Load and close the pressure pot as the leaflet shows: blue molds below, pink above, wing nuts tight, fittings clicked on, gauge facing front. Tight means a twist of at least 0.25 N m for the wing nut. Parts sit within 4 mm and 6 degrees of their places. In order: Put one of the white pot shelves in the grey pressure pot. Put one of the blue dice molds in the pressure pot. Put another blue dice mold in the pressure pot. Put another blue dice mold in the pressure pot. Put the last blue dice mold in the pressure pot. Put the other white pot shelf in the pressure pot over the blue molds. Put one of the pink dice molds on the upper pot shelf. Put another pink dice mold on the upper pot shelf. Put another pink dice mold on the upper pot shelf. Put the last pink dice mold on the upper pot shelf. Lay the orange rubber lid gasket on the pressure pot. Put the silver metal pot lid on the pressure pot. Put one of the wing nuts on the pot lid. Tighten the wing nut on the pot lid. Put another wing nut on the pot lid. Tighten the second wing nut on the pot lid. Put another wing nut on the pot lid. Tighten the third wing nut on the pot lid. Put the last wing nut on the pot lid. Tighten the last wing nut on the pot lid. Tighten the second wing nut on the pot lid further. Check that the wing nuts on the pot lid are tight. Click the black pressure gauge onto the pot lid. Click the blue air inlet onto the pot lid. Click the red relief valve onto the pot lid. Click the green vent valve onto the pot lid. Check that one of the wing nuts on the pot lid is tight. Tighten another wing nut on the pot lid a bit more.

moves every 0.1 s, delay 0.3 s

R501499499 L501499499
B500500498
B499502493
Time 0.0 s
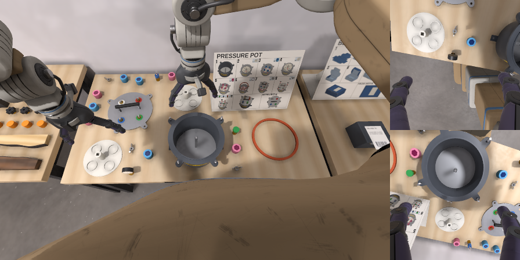C564 R503614334500600500403500475126t500426646i500574647e552525324 L431616302500600499597500525126t500575646i500426647e392520276 E486564

B499504486
L501498498 B498505479
B498507472
R502498498 B497509464
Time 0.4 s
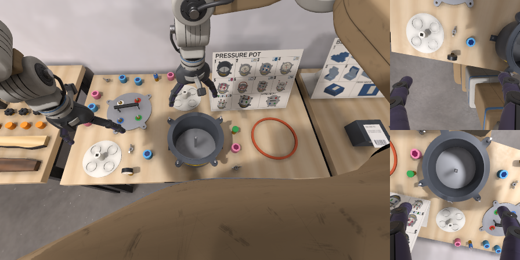C564 R503614334500600500403500475126t500426646i500574647e552525324 L431616302500600499597500525126t500575646i500426647e392520276 E486564

B497511457
B496513451
B496514446
B496515440
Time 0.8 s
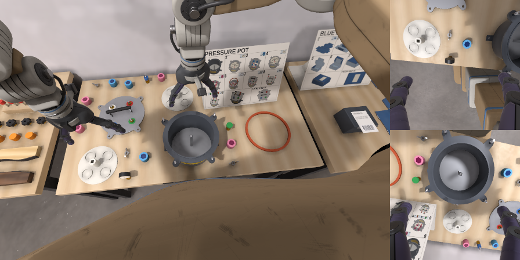C564 R503614334500600500403500475126t500426646i500574647e552525324 L431616302500600499597500525126t500575646i500426647e392520276 E486564

B495516435
B495518431
B495519426
B495519423
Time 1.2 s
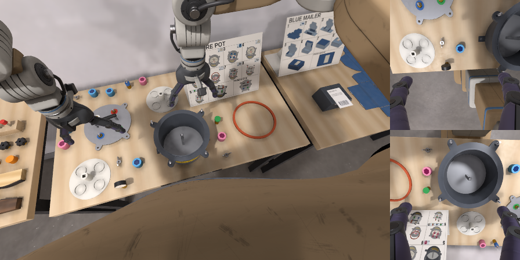C564 R503614334500600500403500475126t500426646i500574647e552525324 L431616302501600499597500525126t500575646i500426647e392520276 E486564

B495520421
B494521419
B494521417
B494522415
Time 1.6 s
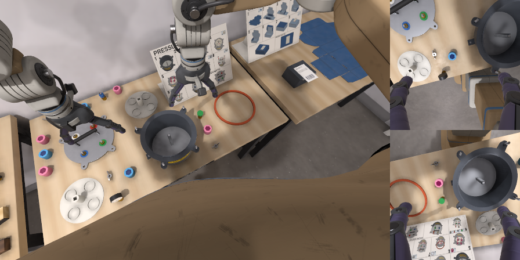C564 R503614334500600500403500475126t500426646i500574647e550525326 L431616302500600499597500525126t500575646i500426647e392520273 E486564

B494522415
B494522416
B495521418
B495521417
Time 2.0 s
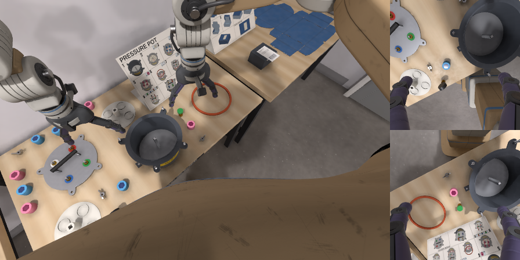C564 R503614334500600500403500475126t500426646i500574647e552525324 L431616302500600499597500525126t500575646i500426647e392520276 E486564

B495520422
B495520424
B495519428
B495517432
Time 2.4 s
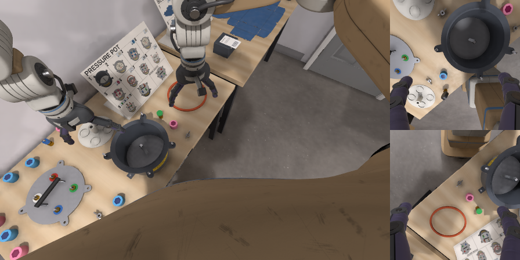C564 R503614334500600500403500475126t500426646i500574647e550525326 L431616302500600499597500525126t500575646i500426647e392520273 E486564

B495516436
B495515441
B496514446
B497512453
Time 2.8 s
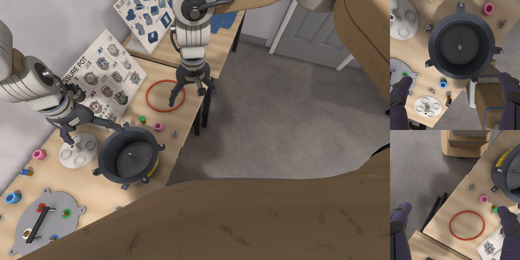C564 R503614334500600500403500475126t500426646i500574647e552525324 L431616302500600499597500525126t500575646i500426647e392520276 E486564

B497511459
B497509465
B498507472
B498505479
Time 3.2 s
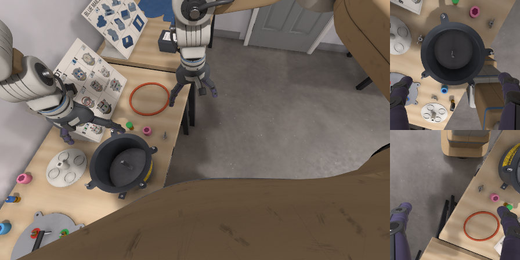C564 R503614334500600500403500475126t500426646i500574647e551525325 L431616302500600499597500525126t500575646i500426647e392520274 E486564

B499503486
hold
hold
hold
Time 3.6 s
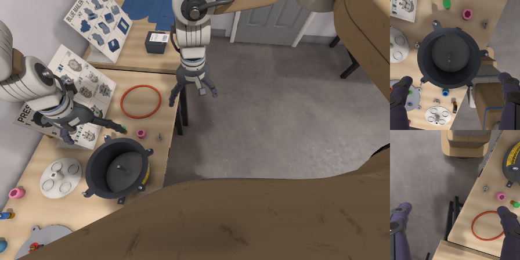C564 R503614334500600500403500475126t500426646i500574647e552525324 L431616302501600499597500525126t500575646i500426647e392520275 E486564

hold
hold
E512499
E536498
E568496
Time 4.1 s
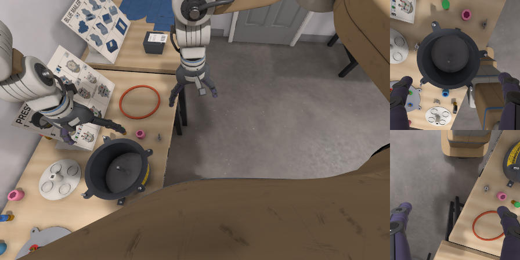C564 R503614334500600500403500475126t500426646i500574647e552525324 L431616302501600499597500525126t500575646i500426647e392520276 E486564

E600494
E625493
E643492
E648492
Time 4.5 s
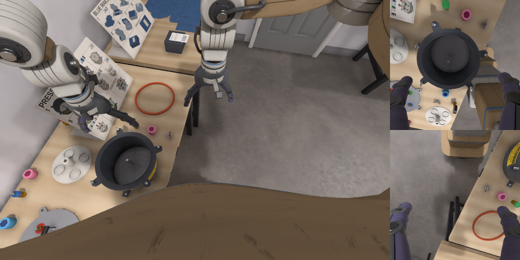C563 R526614331500600500400500498126t500426646i500574647e571526310 L448616317500600499600500501126t500575646i500426647e405520300 E499563

E643492
E626493
E598494
E563496
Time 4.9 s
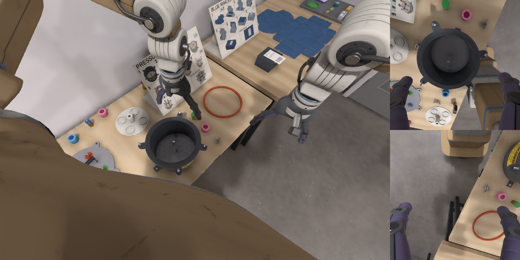C562 R572614305500600500413500550126t500426646i500574647e600526264 L498616334500600499586500450126t500575646i500426647e452520342 E530561

hold
hold
hold
hold
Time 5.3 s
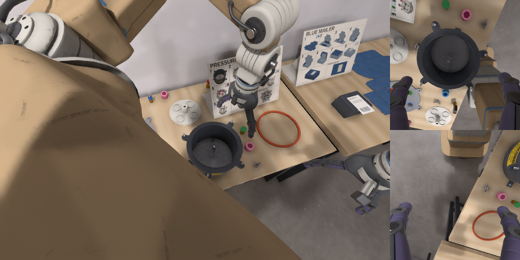C560 R595615272500600500441500580126t500426646i500574647e604526223 L538617327500600499559500420126t500575646i500426647e499521353 E553560

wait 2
L496500499500498500500t500498500i500503500
L493502500500495500500t500488500i500512500
L489503501500492500500t500488500i500512500
L485504502500490500500t500490500i500511500
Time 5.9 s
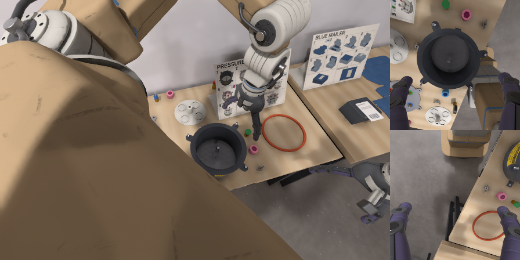C560 R595615270500600500443500582126t500426646i500574647e603526220 L540617327500600499557500418126t500575646i500426647e502521354 E555560

L480507503500487500500t500493500i500511500
L476509504500484500500t500494500i500511500
L474510505501483500500t500495500i500511500
L474509504501483500500t500494500i500511500
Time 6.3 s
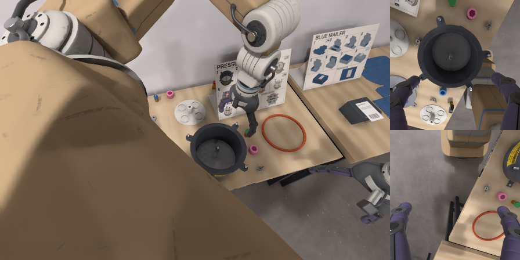C560 R595615270500600500443500582126t500426646i500574647e603526220 L535619328500600499568499426105t500561646i500440647e497523357 E555560

L473510504500482500500t500493500i500511500
L473511504500482500500t500492500i500510500
L473512505500481501500t500492500i500505500
L474511505500482501500t500492500i500504500
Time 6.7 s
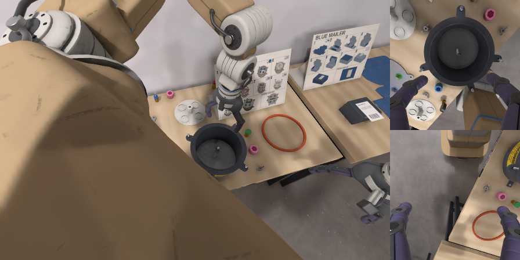C560 R595615270500600500443500582126t500426646i500574647e603526220 L524624330500600499584499446084t500554646i500453647e488528361 E555560

L474511505500482500500t500492500
L474510504501482500500t500501499i500506499
L474510504501483500500t500490499i500521496
L475510504500484500500t500496499i500505499
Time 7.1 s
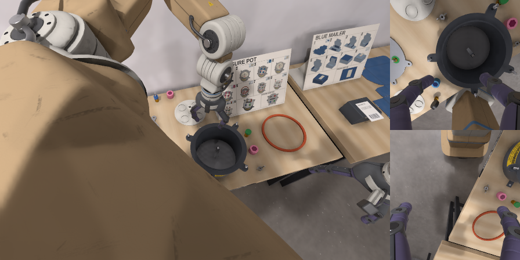C560 R596615270500600500443500582126t500426646i500574647e604526220 L513629333500600499596500472066t500544646i500461647e478532364 E555560

L479508504500486500500t500497500i500495501e475511501
L483506503500488500500
L488504502500491500500i500492501
L491503500500495500500
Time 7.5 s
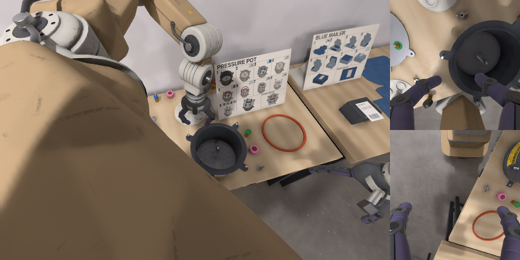C560 R596615270500600500443500582126t500426646i500574647e604526220 L502634336500600499600500496048t500537646i500472645e467537365 E555560

L496500499501498500500
hold
hold
hold
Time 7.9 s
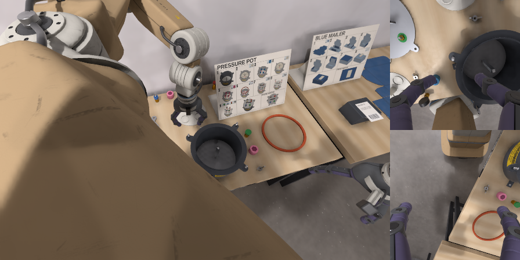C560 R596615270500600500443500582126t500426646i500574647e604527220 L498637337500600499600500508059t500538646i500462647e462539365 E555560

hold
hold
L500497497
hold
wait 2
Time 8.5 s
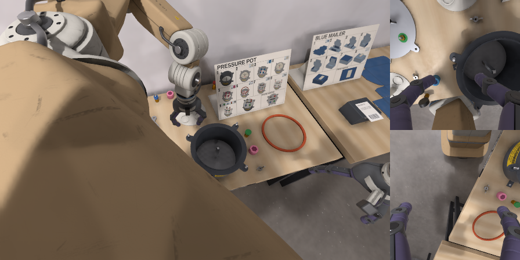C560 R596615270500600500443500582126t500426646i500574647e604527220 L498637337500600500600500508060t500538646i500462647e462539365 E555560

L495501497500498500500
L491504495500495500500
L486506493500492500500
L482509491500490500500
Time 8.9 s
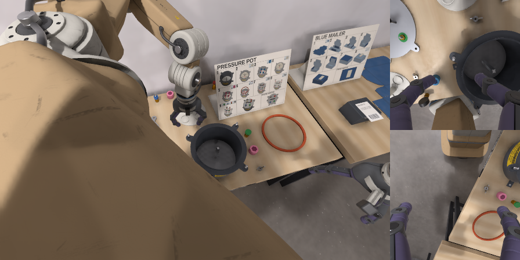C560 R596615270500600500443500582126t500426646i500574647e604527220 L498637337500600500600500508060t500538646i500462647e462539365 E555560

L478512489500487500500e483514497
L474515488500484500500
L471516488500483500500
L471517487500482500500
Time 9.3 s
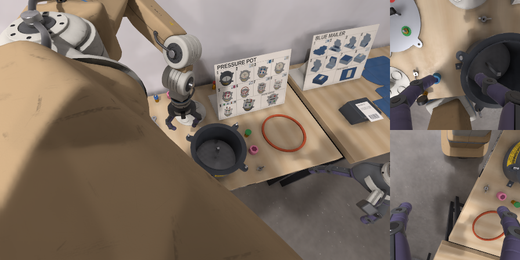C560 R596615270500600500443500582126t500426646i500574647e604527220 L491641334500600500598500521060t500538646i500462647e457543364 E555560

L470518486500482500500e472511492
L469518487500482500500
L469517488500482500500
L470517488500482499500
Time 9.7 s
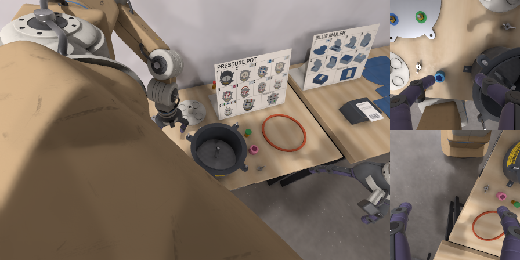C560 R596615270500600500443500582126t500426646i500574647e604526220 L481647330500600499590500543060t500538646i500462647e449547363 E555560

L471516488500482499500
L472514487500482500500e480503490
L474512485500482500500
L476510484500482499500
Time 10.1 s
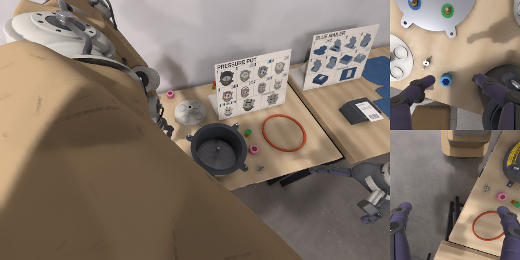C560 R596615270500600500443500582126t500426646i500574647e604527220 L466657324500600499573500568060t500538646i500462647e436550358 E555560

L477507484500482499500
L477505484500482499500
L479504483500482499500
L480503483500482500500e492508494
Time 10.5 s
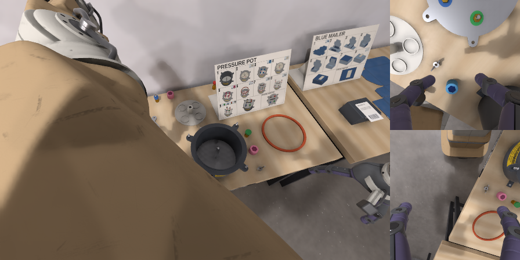C560 R596615270500600500443500582126t500426646i500574647e604527220 L455663319500600499552501586060t500538646i500462647e431553355 E555560

L481503484500482500500e492509493
L481504483501482500500e494510493
L480504483501482499500e496512493
L479503483500482499500
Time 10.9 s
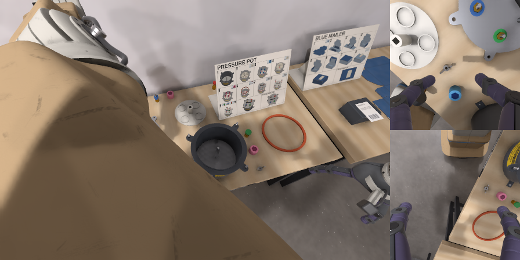C560 R596614270500600500443500582126t500426646i500574647e604526220 L446664312500600499527501596060t500538646i500462647e428555352 E555560

L480503483500482500500
L480503482500482500500e493512489
L482504482501482500500
L482504481501482500500
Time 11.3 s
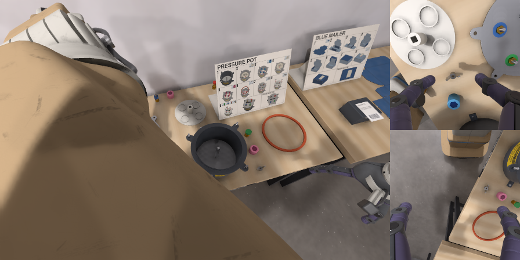C560 R596615270500600500443500582126t500426646i500574647e604526221 L437666306500600499499501600060t500538646i500462647e426561349 E555560

L484505480500483500500
L486506478500482500500
L489507477500483500500
L490507477501484500500
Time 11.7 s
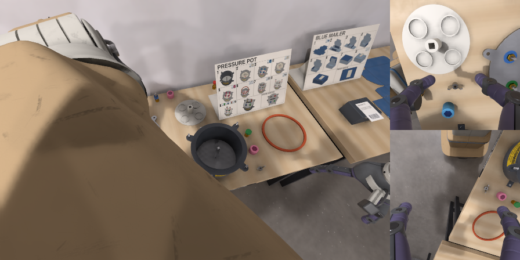C560 R596615270500600500443500582126t500426646i500574647e604527221 L429669298500600500473500596060t500538646i500462647e424567343 E555560

L492506480501486500500
L494506483500488501500
L496504488500492501500
L497502492500495500500
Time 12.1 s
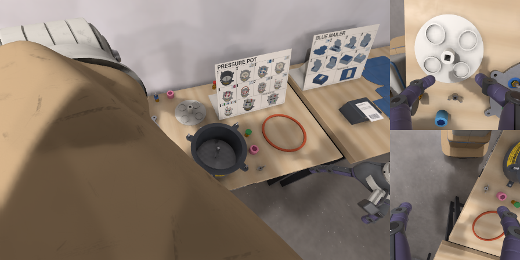C560 R596615270500600500443500582126t500426646i500574647e604527221 L425672289501600500450500586060t500538646i500462647e422575336 E555560

hold
L499500498500499500500
L500499499
hold
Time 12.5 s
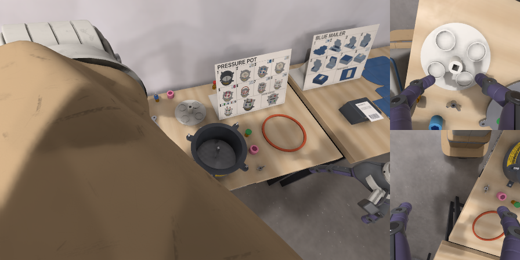C560 R596615270500600500443500582126t500426646i500574647e604527221 L423674285500600500440500580060t500538646i500462647e421577333 E555560

L500499499t500495500i500505500
L500504499
L501510499t500495500i500505500
L501517499t500499500i500502500
